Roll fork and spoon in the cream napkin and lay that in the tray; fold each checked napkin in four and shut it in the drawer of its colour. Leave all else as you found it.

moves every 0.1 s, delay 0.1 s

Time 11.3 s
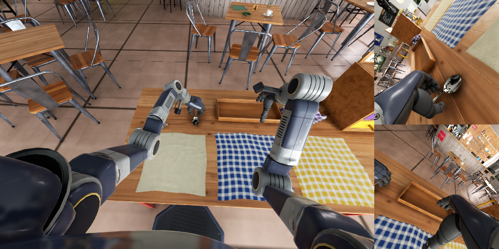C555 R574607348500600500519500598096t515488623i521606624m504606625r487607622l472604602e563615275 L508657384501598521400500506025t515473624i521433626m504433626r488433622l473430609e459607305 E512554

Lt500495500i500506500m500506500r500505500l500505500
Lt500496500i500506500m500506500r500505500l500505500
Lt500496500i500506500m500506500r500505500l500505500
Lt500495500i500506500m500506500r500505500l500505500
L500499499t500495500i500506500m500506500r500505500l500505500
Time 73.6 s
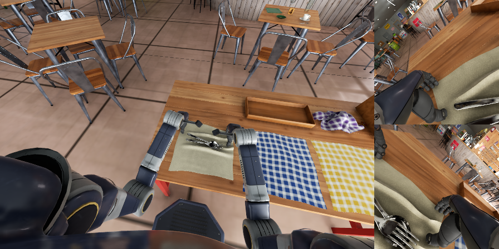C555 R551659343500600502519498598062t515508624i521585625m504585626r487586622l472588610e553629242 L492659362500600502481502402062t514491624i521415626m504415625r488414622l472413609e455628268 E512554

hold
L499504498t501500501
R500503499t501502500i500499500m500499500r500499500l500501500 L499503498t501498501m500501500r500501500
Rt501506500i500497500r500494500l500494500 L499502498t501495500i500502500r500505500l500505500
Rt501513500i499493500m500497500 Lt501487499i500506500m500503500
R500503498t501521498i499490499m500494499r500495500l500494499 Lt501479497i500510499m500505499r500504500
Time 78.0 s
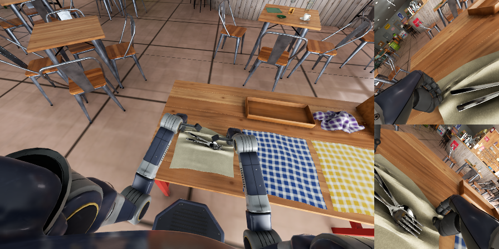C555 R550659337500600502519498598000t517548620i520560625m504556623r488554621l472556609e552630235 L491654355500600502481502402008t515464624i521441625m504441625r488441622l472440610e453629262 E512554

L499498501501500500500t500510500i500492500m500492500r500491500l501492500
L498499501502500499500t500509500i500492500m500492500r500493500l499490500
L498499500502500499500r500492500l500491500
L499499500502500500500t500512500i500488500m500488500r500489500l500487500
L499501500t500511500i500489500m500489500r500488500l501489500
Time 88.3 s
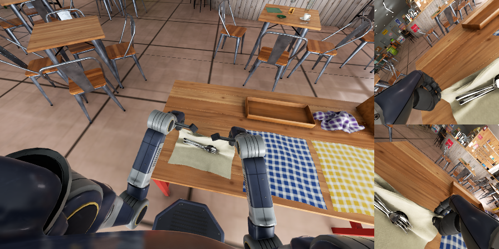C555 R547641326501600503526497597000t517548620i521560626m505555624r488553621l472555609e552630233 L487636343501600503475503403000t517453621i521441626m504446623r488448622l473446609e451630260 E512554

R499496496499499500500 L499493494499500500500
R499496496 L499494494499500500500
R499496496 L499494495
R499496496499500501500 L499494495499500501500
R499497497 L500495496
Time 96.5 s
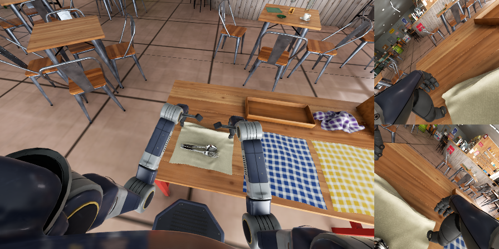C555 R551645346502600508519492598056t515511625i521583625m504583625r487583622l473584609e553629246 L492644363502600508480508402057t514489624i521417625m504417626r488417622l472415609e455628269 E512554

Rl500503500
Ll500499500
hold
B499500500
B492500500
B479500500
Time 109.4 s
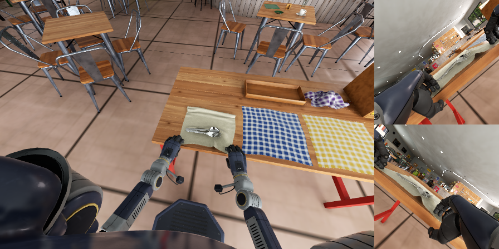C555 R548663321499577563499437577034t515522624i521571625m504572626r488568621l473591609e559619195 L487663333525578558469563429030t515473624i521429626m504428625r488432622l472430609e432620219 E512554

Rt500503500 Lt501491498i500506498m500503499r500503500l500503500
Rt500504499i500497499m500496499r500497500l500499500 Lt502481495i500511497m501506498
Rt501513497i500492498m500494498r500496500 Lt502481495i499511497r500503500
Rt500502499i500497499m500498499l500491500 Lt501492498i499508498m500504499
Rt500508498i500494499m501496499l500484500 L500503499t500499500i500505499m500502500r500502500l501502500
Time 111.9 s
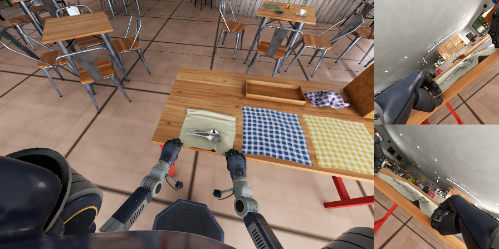C555 R547660319499569572499428569000t515540625i521554626m504555627r487552622l472554609e566617194 L487661331528569566473572436005t515462625i521442626m504441626r488445622l472444609e429618218 E512554

Ri500492498m500492499r500495500 Lt500493500m500506500r500505500l500506500
Rt500507498i500495498m501496498 Lt500493500i500506500m500505500r500505500l500505500
Rt501518494i498487495m501491496 Li500508498m500506499r500504500
Rt503531488i498483493m502488494 Lt500499499m500507499
Rt504537484i498481491m501486494 Li500504499m500507499r500500499
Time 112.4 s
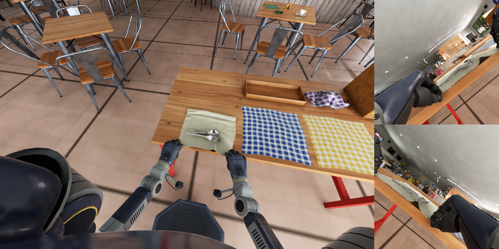C555 R547660319499569572499428569000t515539626i521551626m504552627r487547622l473549609e566617194 L487660331528569566473572436000t515459626i521447626m504446627r488451622l472451609e429618218 E512554

Lt500486496i499507498m500504498r500502499
Lt501484496i499507498m500504497
Lt501485496r500501500
Rm504489494 Li499508497
hold
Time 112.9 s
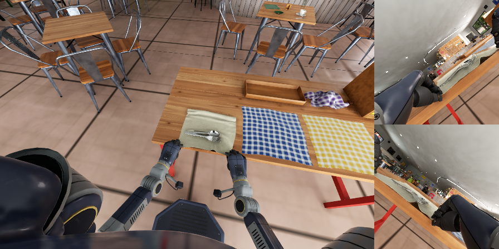C555 R547660320499569573499427569000t513543625i520552626m501551627r487547622l473549609e566617194 L487660331528569567473572437000t515458626i522447627m503447626r487453622l472451609e429618218 E512554

hold
Rm500487493
hold
hold
Rm504488494
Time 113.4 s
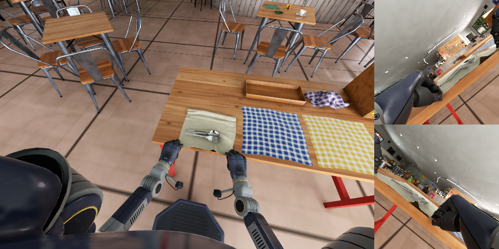C555 R547660319499569572499428569000t512544625i520552626m501552627r487547622l473549609e566617194 L487660331528569567473572437000t515457626i522446627m503447626r487453622l472451609e429618218 E512554

hold
hold
hold
hold
Rm500486493
hold
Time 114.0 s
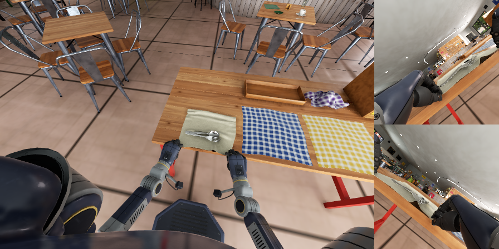C555 R547660319499569572499428569000t513544625i521552626m505553628r487547622l473549609e566617194 L487660331528569567473572437000t515457626i522446627m503447626r487453622l472451609e429618218 E512554

hold
hold
hold
hold
hold
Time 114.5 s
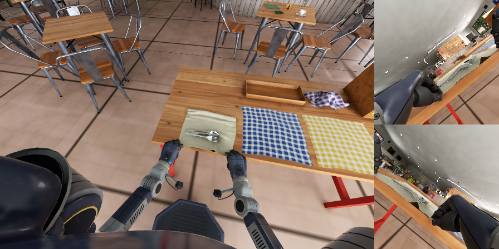C555 R547660319499569572499428569000t512544625i520552626m501552627r487547622l473549609e566617194 L487660331528569567473572437000t515457626i522446627m503447626r487453622l472451609e429618218 E512554

hold
hold
hold
hold
hold
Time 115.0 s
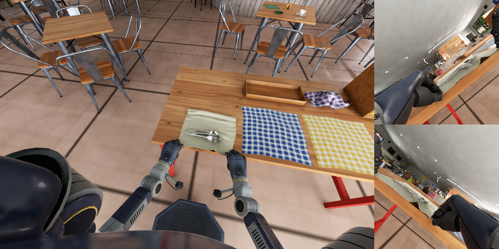C555 R547660319499569572499428569000t512544625i520552626m501552627r487547622l473549609e566617194 L487660331528569567473572437000t515457626i522446627m503447626r487453622l472451609e429618218 E512554

hold
hold
Rt506531486
L500502500
R501499500 L500499500
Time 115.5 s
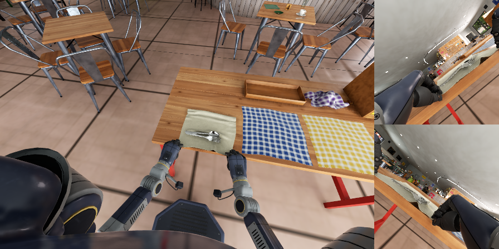C555 R547660319499569572498428569000t512544625i520552626m501552627r487547622l473549609e566617194 L487660331528569567473572437000t515457626i522446627m503447626r487452622l472451609e429618218 E512554

R501496499 L500497499
R501493499 L500493499
R500491500 L500491499
R500490501498500500500 L500490501498500501500t501486496i499510497m501504498r500501500
R500490503494501500500 L500490503495500502500t501485495
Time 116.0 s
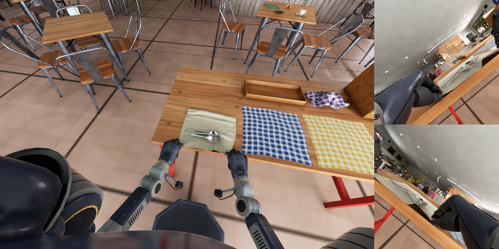C555 R547657319499570571499429570000t512544625i520552626m501552627r487547622l473549609e565616192 L487657331528571565472571435000t515457626i522446627m503448626r488453621l472451609e429617216 E512554

R500489505491501500500 L501490505492499503500t501484495i499511496m501505498
R501488507489500500500 L501490506489499504500t501483494i498512496
R501489507488500500500e449506510 L501489507488500505500t501482494r500501499
R502490507488500500500 L502490507489500505500
R502492507489501501500 L502492507490499505500t502481493m500506497e528506506
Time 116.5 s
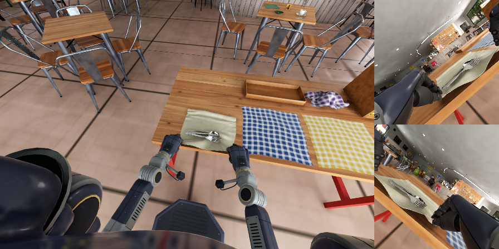C555 R548652322500583555499445583000t512545625i520552626m501552627r487547622l473549609e542619195 L488652334521584551468555423000t515456625i521446627m504447626r488455621l472451609e441619216 E512554

R502493506490501501500 L501493506492499504500t502482494e522505507
R502496503494500500500 L500496503495500502500e511504506
hold
R499500499500500500500 L500499499
hold
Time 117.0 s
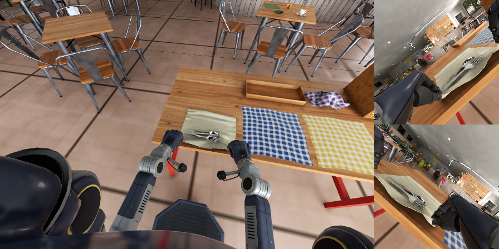C555 R548650323500588547500453588000t512545625i520552626m501552627r487547622l473549609e536621200 L488650335518588544466547418000t514456625i521446627m503448626r488455620l472451609e446621218 E512554

R500500499
hold
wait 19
R500497502498500500500 L500497502498500501500
R502494504495501500500 L501494504495499502500
R503492506493501500500 L501492507494499502500
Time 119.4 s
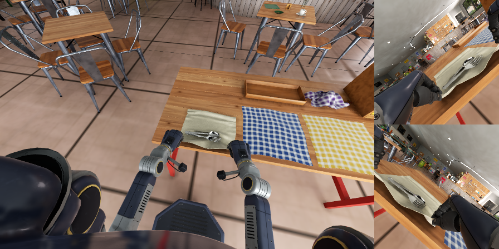C555 R548649324500589545500455589000t512545625i520552626m501552627r487547622l473549609e535622203 L488650336517589542466545417000t515456625i521446627m503448626r488455620l472451609e448622220 E512554

R504492507493501500500e500508520 L501492508493499503500
R504491508492501500500e505509522 L501491508492499503500
R504490508491502500500 L500490509492498503500
R504490508491502501500 L501491509492498503500
R505492509491502501500 L501492510491498504500
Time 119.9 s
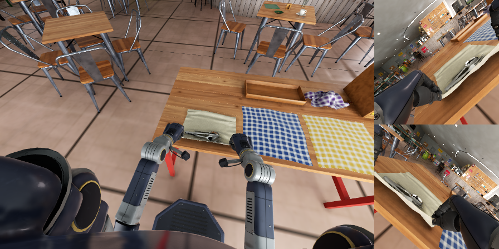C555 R551645328501595531503469595000t513545625i520553626m501552628r487547622l473549609e540627215 L488646340511595529467531411000t515456625i521446627m503448626r488455620l472451609e448627233 E512554

R504494510490502500500 L501494510491498504500t502483494
R504496510490501500500 L501495509491499503500
R503498511490501501500 L502497510491499503500
R503499511490501501500 L502499511490499504500t502480492i499514495
R504499512490501500500 L502500512490499504500t503477491i499515494m501507497
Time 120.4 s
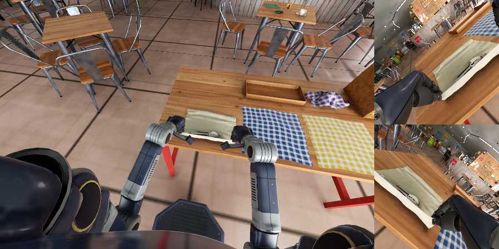C555 R552644333500599513506487599000t513545625i521553626m501552628r487547622l473549609e554630232 L489644345504599512468513406000t515456625i521446627m503448626r488455620l472451609e446630254 E512554

R504499513489501500500 L503500512490499504500t503474489i499516493m501507496r501501500
R503500514489501501500 L503501512490498503500t503471488i498518493m501508496
R503500514489501501500 L502501513490498503500t503469486i496519492
R503500512490501501500 L502501512490499503500t502470485m501507496
R503501512491501501500 L502501511491500503500i494520492
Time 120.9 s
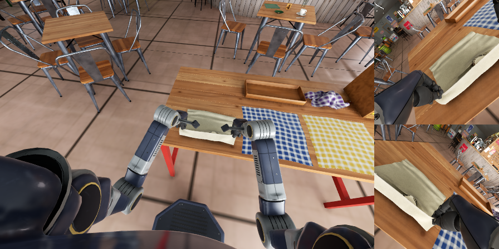C555 R554644340499600492508508599000t513546625i521553626m501551627r487547622l473549609e566626251 L490644351498600493470493405000t517452624i527447627m503451625r489456620l472451609e445627274 E512554

R503503512492501501500 L502503510492500503500t501472486i492519492
R502504512492501501500 L501505509493499503500
R503507511492501501500 L501508509493499502500t504475487i497522491e500491521
R503509511492500500500 L501510510493499502500
R503511511493500500500 L500511509493499502500
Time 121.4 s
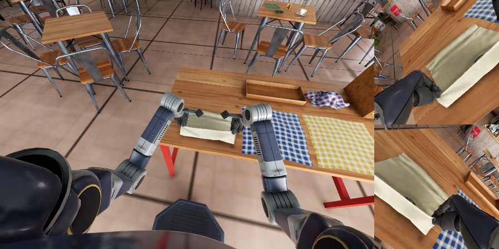C555 R555646346497597476510524597000t514546625i521554627m501551627r487547622l473549609e570621264 L492647356493597478472477407000t514449623i521445627m503452623r489456620l472451609e446622286 E512554

R503512511494500501500 L500512508493500502500
R503512509494501501500 L500512508494500502500
R503512508495501501500 L500511507495500502500
R503510506496500500500 L500510505496499502500
R502507505497500500500 L499508503497499501500
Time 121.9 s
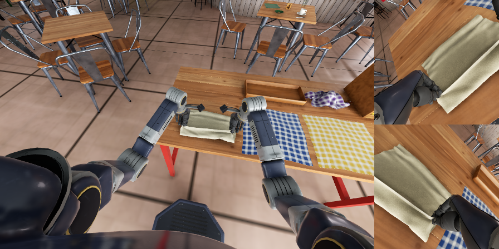C555 R556653351496594465510535593000t514546625i521554627m501551627r487547622l473549609e571616271 L492653360490594466474465410000t514449623i522445627m503452623r489456620l472451609e448618293 E512554

R501504502 L499504502
hold
hold
hold
hold
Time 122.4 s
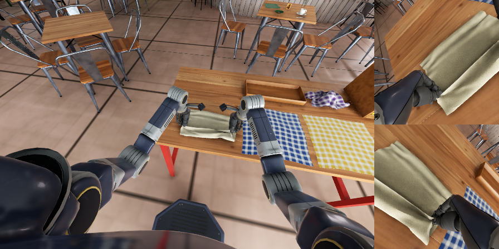C555 R556654352496593463510537592000t514546625i521554627m501551627r487547622l473549609e571615272 L492654361490593464474463411000t514449623i522445627m503452623r489456620l472451609e448618294 E512554

hold
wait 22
R501502500 L498502499
R502504501 L499504500
R502505502 L499505501
R502505502 L499504502
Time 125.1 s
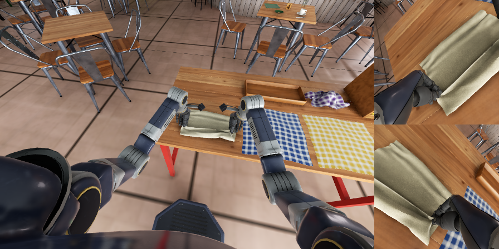C555 R556655353496593463510537592000t514546625i521554627m501550627r487547622l473549609e571615273 L493655361490593464475463411000t514449623i522444627m503452623r489456620l472451609e448618294 E512554

R501504502 L499503502
R501503502t504528486m504489494 L499503501t504476488
R502502501t503519491i499484493m503493495r500503500l499503500 Lt503485493i498516494m501502499r499497500l500497500
R502501500t502507497i500491497m502497497 L499500500t501498498i499510496m501500500r499494501l500496500
R502500500t500489500i500507500m500508498r500512500l499514501 L498499501t501512501i500495500m501489502r499488501l500489500
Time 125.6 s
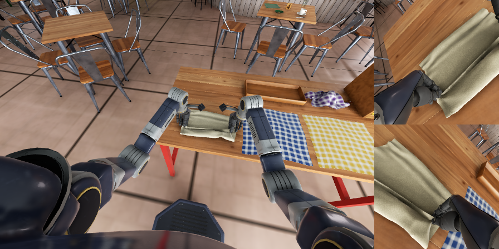C555 R557656354496593463510537592000t516545625i522554627m504551627r487549622l472551609e571615273 L493656362490593464475463411000t515449623i522444627m503451624r488453621l472449609e448617294 E512554

Rt499494500i499499499m500502499r500505500l500505500 Lt500511501i499504498m501496502r500494501l500496500
R501499500t499486499i498508498m500511499r501508499l500509500 Lt499521501i499496498m501487502r500489500l500493500
Rt499485500i499512499m500513500r500512500l501508499 L500499500t499525500i499488498m502484500r500486500l499489500
Rt500488500i500511500m500512500 Lt500515501i499488500m501487500
Rm500506500l501508500 Lt500506500m500494500l500492500
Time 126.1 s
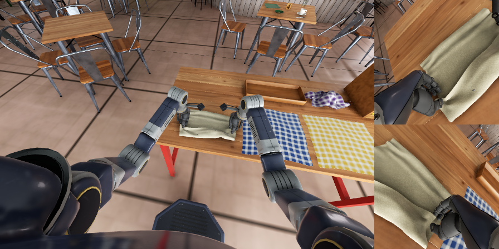C555 R557656354496593463510537592023t515528624i521566625m504566625r488565621l472565609e571615274 L492656363490593464474463411026t515475624i521434625m505433625r488435621l471434610e448617295 E512554

Ri500501500r500503500l500505500 Li500499500l501496500
hold
hold
Lt500500501
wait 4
R501495501t500499500i500501500m500501500r500501500l500501500 L499496500i500499500m500499500r500499500l500499500
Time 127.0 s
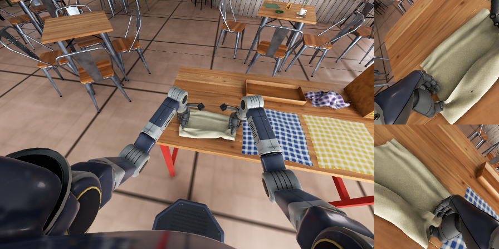C555 R557656354496593463510537592026t515526624i521567625m504567625r487568621l472570609e571615273 L492656363490593464474463411026t515474625i521433625m504432625r487432621l472431609e448617295 E512554

R502491502i500502500m500502500r500502500l500502500 L499492502t500502500i500498500m500498500r500498500l500498500
R502489502 L499489503
R502489501t500496500i500504500m500504500r500504500l500504500 L499488503t500503500i500497500m500497500r500496500l500496500
R502488501502500500500e505496503 L499488503502500500500t500503499i500496500m500497500
R501488501504500499500t500496500i500503500m500503500r500503500l500503500 L499488503504500499500m500497500r500497500l501496500
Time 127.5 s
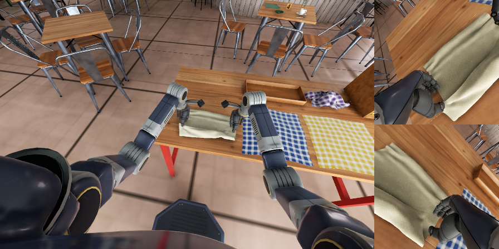C555 R558651356496593464510536593033t515523624i521571625m504571625r487572622l472574609e572613275 L492651365490593465474464410033t515477625i521429625m504429625r487428621l472427610e448616297 E512554

R501488501507501499500t500496500i500504500m500504500r500504500l500504500 L499488503507500498500t500505500i500495500m500496500r500496500l501495500
R501488500510501499500 L499488504510499497500m500496500
R501488499513501498500t500494500i500506500m500505500r500506500l500505500 L499488503512499497500t500506500i500495500m500494500r500494500l500495500
R501489499514501498500t500497500i500503500m500503500r500503500l500503500 L499489502513499497500i500497500m500497500r500497500
R501489499513501498500t500494500i500506500m500506500r500506500l500506500 L500489502513499496500t500506500i500495500m500495500r500494500l500495500
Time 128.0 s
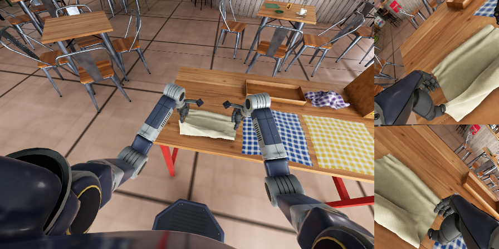C555 R559645357498599483512517598045t515517624i521577625m504577625r487578622l472580609e572617268 L492645368495598483474483405046t515484624i521423625m504422625r487422621l473420610e446619291 E512554

R501490499512501498500t500497500i500503500m500503500r500503500l500503500 L500490502513499496500t500503500i500497500m500497500r500497500
R500493499510501499500t500493500i500506500m500506500r500506500l501504500 L499493502511499497500t500506500i500494500m500494500r500494500l500495500
R500495499508501499500l500504500 L500495502507499498500l500496500
R500497499 L500497501504499499500
R500499499501500500500l500502500
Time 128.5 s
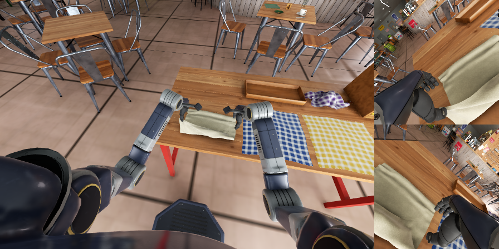C555 R560641358500600500514500599059t515510624i521584625m504584625r487584622l472587609e570621262 L492642370500600500476500403059t515490624i521416625m504416625r487416621l472413610e445622285 E512554

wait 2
R499499499
hold
L500499498500503500500t500499500i500501500m500501500r500501500
L502500497500506500500
L503502497500509500500t500496500i500502500r500506500l500507500
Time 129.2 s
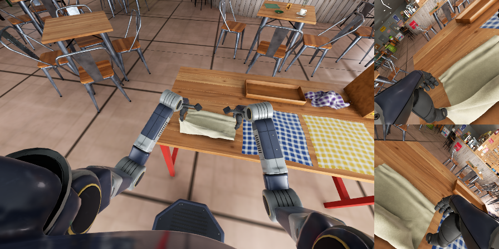C555 R559641358500600500514500599060t515509624i521584625m504584625r487585622l472587609e570621261 L492642370500600500473500404059t515490624i521416625m504416625r487416621l473413610e445623285 E512554

L503503497500512500500t500491500i500504500m500502500
L503503497500513500500t500497500i500502500m500501500r500505500l500504499
L504503496500514500500t500490499i500506500m500504499r500503500l500503499
L505502496500516500500t499500500i500501500m500501500l500502500
L505503495500516500500t500494500i500504500m500502500r500503500l500503500
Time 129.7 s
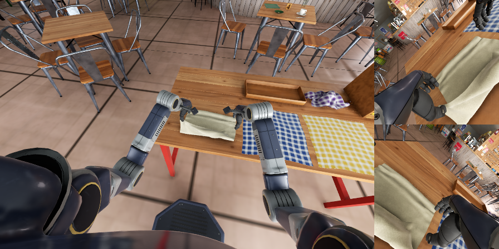C555 R559641358500600500514500599060t515509624i521584625m504584625r487585622l472587609e570621261 L494644368499600500451500413046t516482624i521421625m504419625r487422621l473421609e443622285 E512554

L505503495500516499500t500503500i500501500m500503500r500499500l500499500
L505503496500517499500t500498500i500502500m500501500r500503500l500502500
L504503496500517500500t500494499i500504500m500502500r500503500l500503500
L504503496500517500500t500499500i500501500m500500501r500503500l500503500
L503504495500516500500t500495500i500503500m500503500r500503500l500503500
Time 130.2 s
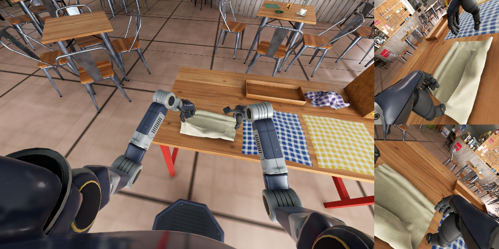C555 R559641358500600500514500599060t515509624i521584625m504584625r487585622l472587609e570621261 L497646366500600500426500433040t515478624i521425625m504422625r487426622l473424609e442621287 E512554

L502504496500516500500t500503501i500501500m500503500r500499500l500499500
L502503496500515500500t500499500m500501499r500502500l500502500
L502503496500515500500t500493499i500504500m500502500r500503500l500503500e495494510
L501503496500515500500t500499500i500501500m500501500
L500503497500515500500t500495499i500503500m500502500
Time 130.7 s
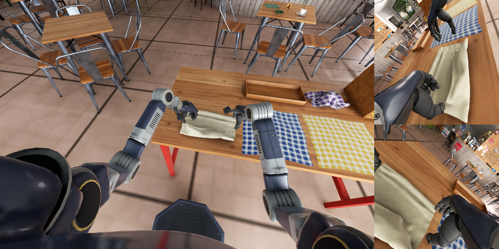C555 R559641358500600500514500599060t515509624i521584625m504584625r487585622l472587609e570621261 L498648365500600500410500457033t515475624i521428625m504424625r487429621l472427609e440619291 E512554

L501504496500515500500t500503501i500501500m500503500r500499500l500499500
L501504496500516500500t500499500m500501500r500502500l500502500
L501504495500516500500t500493499i500504499m500502500
L500503495500515500500t500499500i500501500m499500500
L500504496500515500500t500494499i500504500m500502500r500502500l500502500
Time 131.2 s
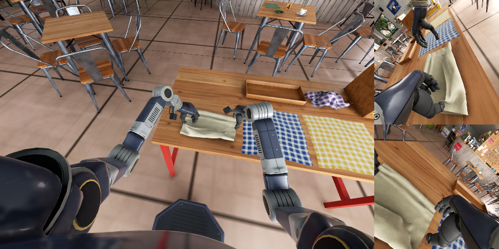C555 R559641358500600500514500599060t515509624i521584625m504584625r487585622l472587609e570621261 L499650363500600501401500486027t515471624i521431625m504427625r487431621l472430609e439616296 E512554

L500503496500514500500t500504501i500501501m500503500r500500501l501500500
L500503496500512500500t500502501i500502500m500505500r500501500l500501500
L500503497500511500500m500505500
L500502497500510500500t500499500i500502500m500505500r500502500l500502500
L500501497499508500500t500494499i500503500m500500499
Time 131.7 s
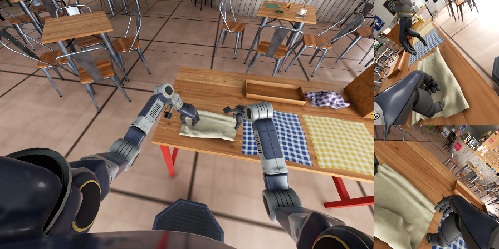C555 R559641358500600500514500599060t515509624i521584625m504584625r487585622l472587609e570621261 L499652361500600501400500510025t515473625i521433625m504433625r487433622l472431609e440613300 E512554

L501500498500505500500t500499500i500501500m500501500r500501500
hold
hold
Lt500501500
L499500499
L499500498500501502500m500501500
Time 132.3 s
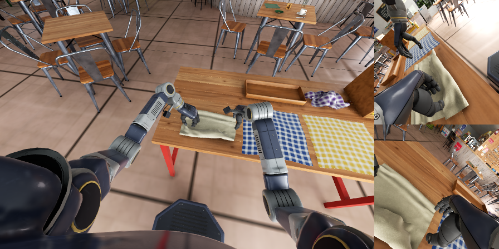C555 R559641358500600500514500599060t515509624i521584625m504584625r487585622l472587609e570621261 L499653361500600501401500516022t515472624i521435625m504434625r488434622l473432609e441612301 E512554

L500500496501503505500
L501499494502505509500t500497500i500501500r500501500l500501500
L500498494503507511500t500493498i500503499m500501499
L500499494503506510500t500498500i500501500m500501500
L500500495502505508500t500501500
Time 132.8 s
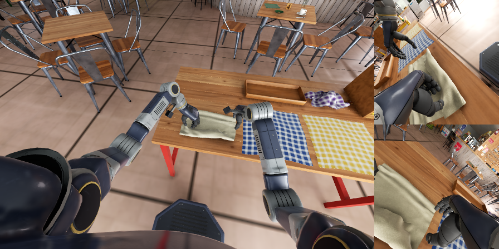C555 R559641358500600500514500599060t515509624i521584625m504584625r487585622l472587609e570621261 L499653359486599504404485524017t515468623i521436625m504436625r488435622l473433609e442610303 E512554

L500500496501503505500
L500502497
L500504498500500501500
L499506499
L499507499
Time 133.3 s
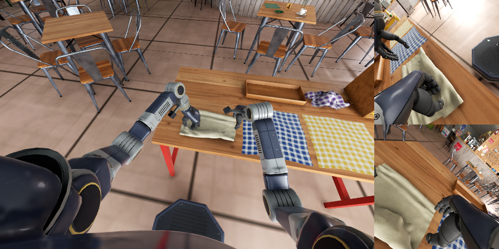C555 R559641358500600500514500599060t515509624i521584625m504584625r487585622l472587609e570621261 L499654358480598506406479527019t515470624i521436625m504436625r488435622l473433609e443610303 E512554

L499506499
L500504499
hold
hold
hold
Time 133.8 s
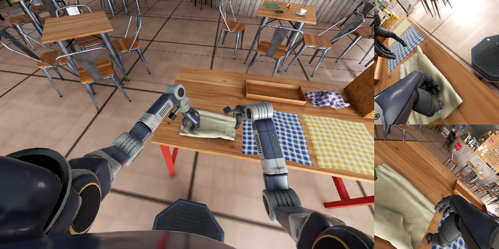C555 R559641358500600500514500599060t515509624i521584625m504584625r487585622l472587609e570621261 L498657358480598506406479527019t515470624i521437625m504436625r488435622l473433609e443610303 E512554

hold
hold
Li500498500
Li500498501
hold
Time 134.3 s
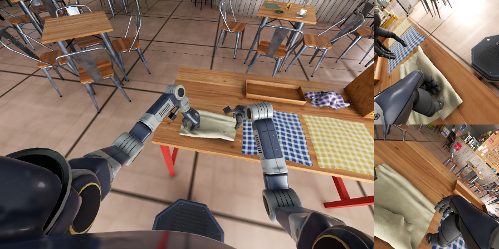C555 R559641358500600500514500599060t515509624i521584625m504584625r487585622l472587609e570621261 L498657358480598506406479527019t515470624i521436625m504436625r488435622l473433609e443610303 E512554

hold
hold
hold
hold
Li500498500
